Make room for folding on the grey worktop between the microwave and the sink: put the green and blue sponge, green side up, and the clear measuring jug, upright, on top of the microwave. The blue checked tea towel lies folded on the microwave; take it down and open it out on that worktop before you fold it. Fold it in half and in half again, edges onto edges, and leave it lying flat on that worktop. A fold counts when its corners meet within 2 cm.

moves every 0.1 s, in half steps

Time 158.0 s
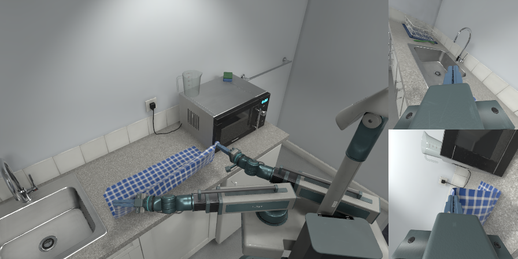C539 R535749517439511578523597504002e596742457 L414750423401511509502447585002e501742419

L505486497
R504494498503500501500 L504494498499500503500
L502496499
hold
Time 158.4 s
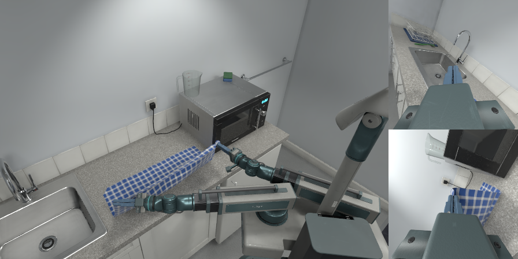C539 R535748517439509578522597506002e597742457 L414748422401509509503448586002e502742419

hold
L503496501
R503492501 L503490501
R503482501e498486501 L502482499e498486501
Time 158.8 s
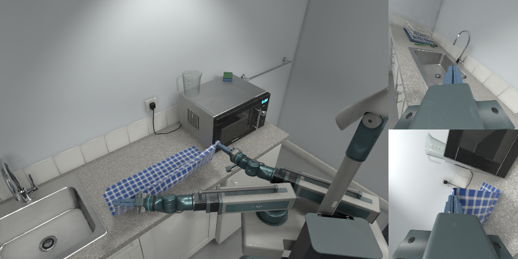C539 R535748517439509578522597506002e597742457 L414748422401509509503448586002e502742419

R503472501e498474501 L502472499e498474501
R503462501e498466501 L502462499e498466501
R502454499e500460500 L503452501e498460501
R502446499e500456500 L503444501e498456501
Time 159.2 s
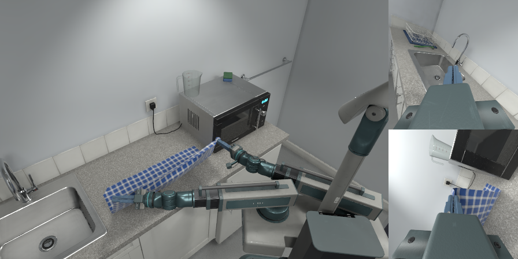C539 R535742517439509579522597507002e597735457 L414742422401509509503448586002e502735419

R503442501e500456500 L502442499e500456500
R503444501e500456500 L502444499e498456501
R503450501e500458500 L502448499e498458501
R502448499e500456500 L503448501e498456501
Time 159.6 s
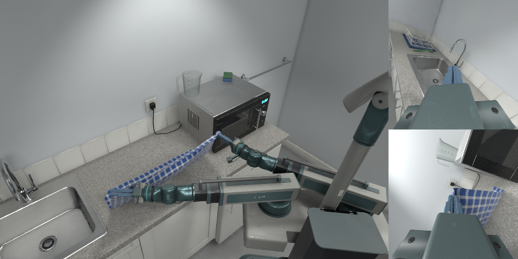C539 R535730517439507579521597507002e597725457 L414730422401507509504448585002e502725419

R502448499e500458500 L503448501e498458501
R503450501e500458500 L502450499e498458501
R503450501e500458500 L502450499e498458501
R504446500e500458500 L503446501e498458501
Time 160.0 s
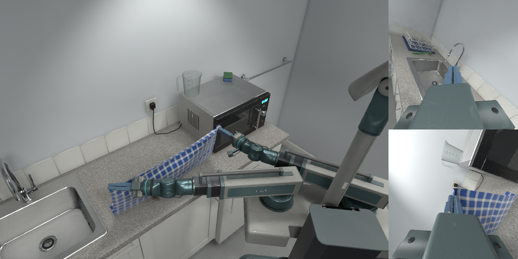C539 R535721517439507579521597507002e596715457 L414721422401507509504448586002e502715419

R504448498e500458500 L503446501e498458501
R502450499e500456500 L502448499e498456501
R503450501e498458501 L502450499e498458501
R503448501e500456500 L502448499e498456501
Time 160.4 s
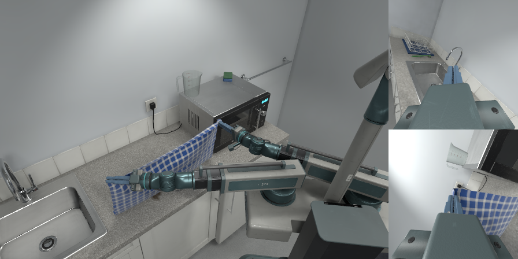C539 R535710517439507579521597508002e597705457 L414710422401507509504448585002e502705419

R503448501e500456500 L503446501e500456500
R502448499e500456500 L503448501e500456500
R502448499e500456500 L503448501e500456500
R504450500e500458500 L502450499e500458500
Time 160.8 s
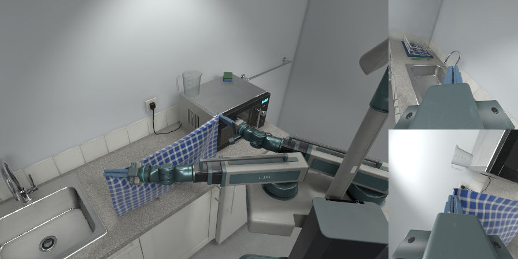C539 R535700517439507579521597508002e596695457 L414700422401507509504448585002e502695419

R504450500e500458500 L502450499e500458500
R503452501e500456500 L504452498e500456500
R503460501e498456501 L504458500e498456501
R503472501e498468501 L503470501e498468501
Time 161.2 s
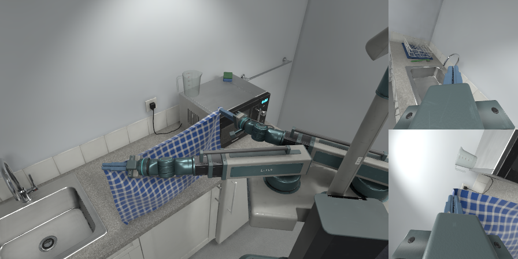C539 R535691517439508579522597507002e597685457 L414692422401508509503448586002e502685419

R503482501e500484500 L503482501e498484501
Re500494500 Le498494501
hold
R504498498 L502496499
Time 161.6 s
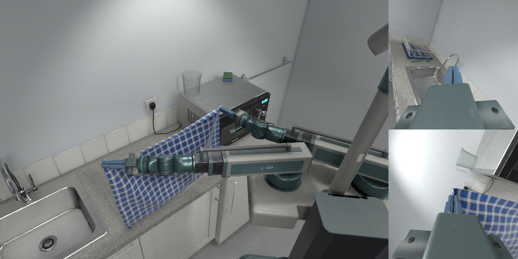C539 R535689517439509578522597506002e596683457 L414689422401509509503448586002e502683419

hold
hold
R503496501
hold
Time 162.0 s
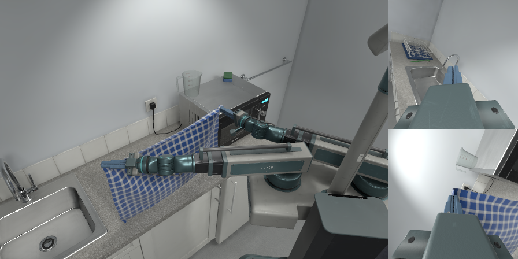C539 R535689517439509578522597506002e597683457 L414689422401509509503448586002e502683419

hold
R501502502497500499500 L501502502501500497500
R500510504495500498500 L497510504505502493500
R498522510487500497500 L495522507509506487500
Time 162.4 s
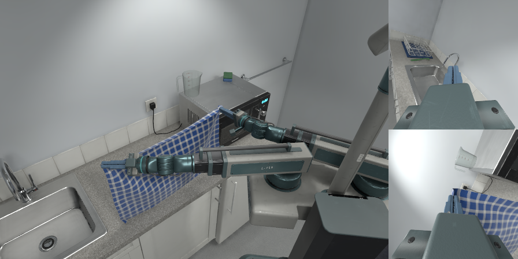C539 R535690517439511578523597504002e596683457 L414690423401511510502447585002e501683419

R496532513482500496500 L492532511513508482500
R492538520479502495500 L490538516518508477500
R489540523479502495500 L486542521520510474500
R483536529480502497500 L480538526523512475500
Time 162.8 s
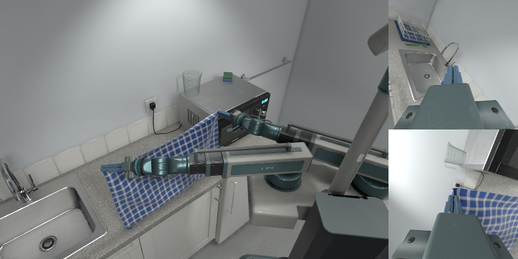C539 R533698521440524576526596490002e593683462 L411699426405525519498436577002e496683417

R478528536483504497500 L474528533527514477500
R474520542487504500500 L471522540529516478500
R471516544487502502500 L468516543528516479500
R467514546489502501500 L467512546526516480500
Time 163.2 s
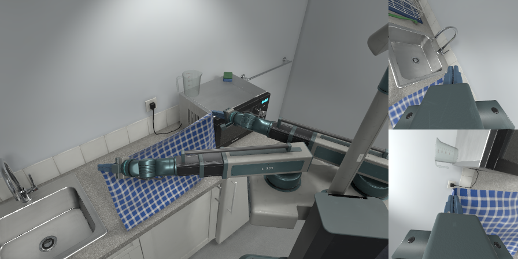C539 R526704530442533574526594479002e585683471 L404705435413534535494422562002e484683415

R466514549488502499500 L468512548525516478500
R465520549487502497500 L465516549523516475500
R465524549487502496500 L464520552520516474500
R464528552486502494500 L462524553515514472500
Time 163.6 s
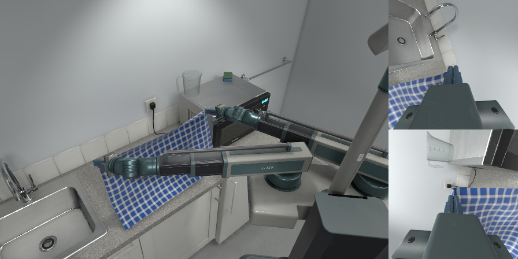C539 R518708541444541572528591470002e575683483 L395709446425542552486414549002e467683416

R463534555483502493500 L462528553511512469500
R461538556481502489500 L462534553504512469500
R460542554480502488500 L462538553498510470500
R465542549482502487500 L463538550495508473500
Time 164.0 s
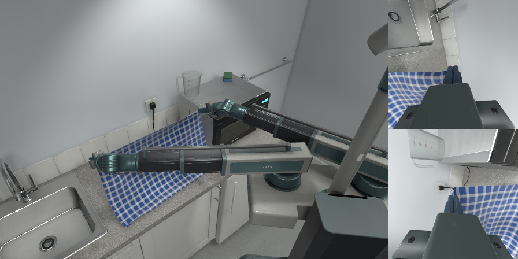C539 R508717553448554566534584458002e562683498 L386718458441555560470417547002e448683421

R469538545482500487500 L467534546494506474500
R475528535486500489500 L475526535492506479500
R484518526489500492500 L485514523494504488500
R495510512494500496500 L494506510496502493500
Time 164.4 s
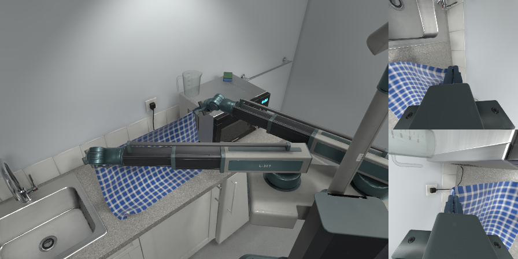C539 R502724561454566559541575449002e552683510 L379725466453566559460425552002e435683429

R502500504 L499498503
hold
R502496499
hold
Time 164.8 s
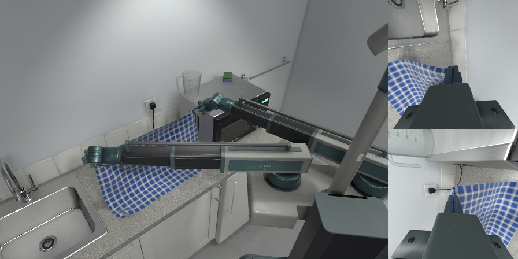C539 R502725562454566559541575448002e552683511 L379725466454567559459425553002e434683429

L502494499
hold
hold
hold
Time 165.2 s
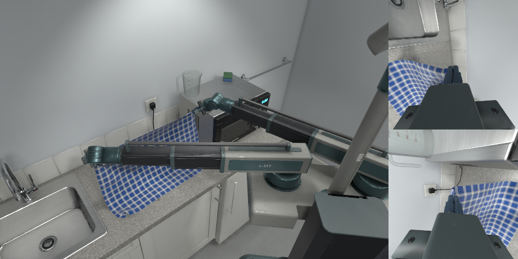C539 R502725562454566559541575448002e552683511 L379725466454567559459425553002e434683429

hold
hold
R504500498 L502496499
R504506498e496508500 L502502499e497508499
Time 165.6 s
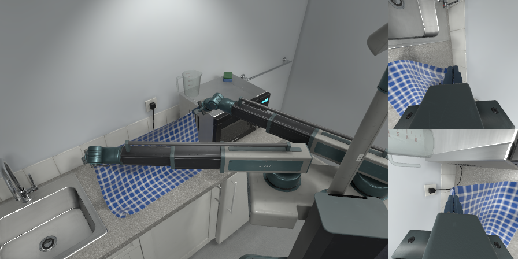C539 R502725562454566559541575448002e552683511 L379725466454567559459425553002e434683429

R503516501e494518501 L502512499e497518499
R503526501e494528501 L502522499e497528499
R503534501e496536500 L502532499e497536499
R502542499500500500500e495540503 L502540499e496540502
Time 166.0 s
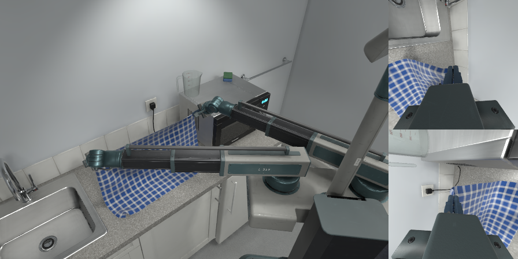C539 R502731562454566559541575448002e552689511 L379731466454567559459425553002e434689429

R502550499e491544505 L504548498e495544503
R504554498e492544506 L504552498e494544505
R504550500e495544503 L502546499e495544503
R503546501e495542503 L502544499e496542502
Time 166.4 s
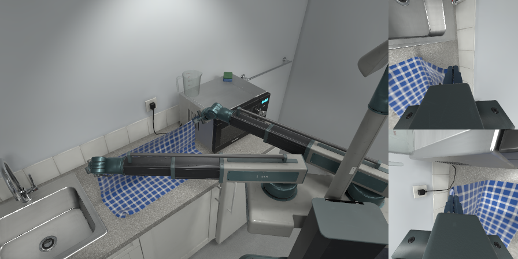C539 R502742562455568558542573447002e551699511 L379742466455568558458427554002e433699430

R502546499e494542501 L502542499e496542500
R502548499e494542501 L502544499e496542502
R504548498e494544501 L502546499e496544502
R504546498e496542500 L502544499e496542502
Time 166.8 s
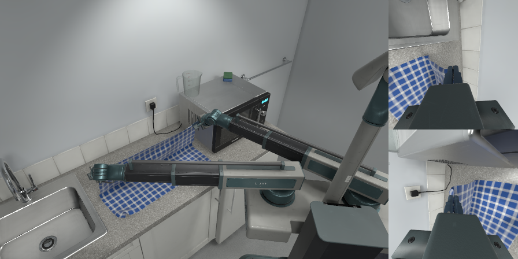C539 R501751562455568558542573447002e551709511 L379751466455568558458427554002e433709430

R502546499e496542500 L502544499e496542502
R502546499e495542503 L504542498e497542499
R503546501e496542502 L502542499e497542499
R503548501e495542503 L502544499e496542502
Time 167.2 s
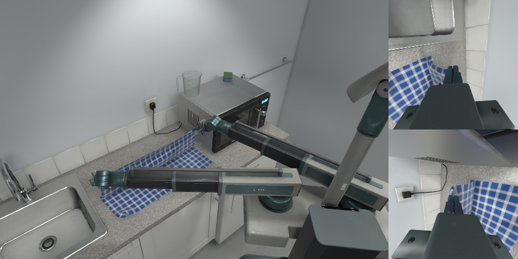C539 R502762562455568558542573447002e551719511 L379762466455568558458427554002e433719430

R502546499e496542500 L502544499e496542502
R502546499e496544500 L502544499e496544502
R504546498e496544500 L502542499e496544500
R504546498e496544502 L502544499e496544500
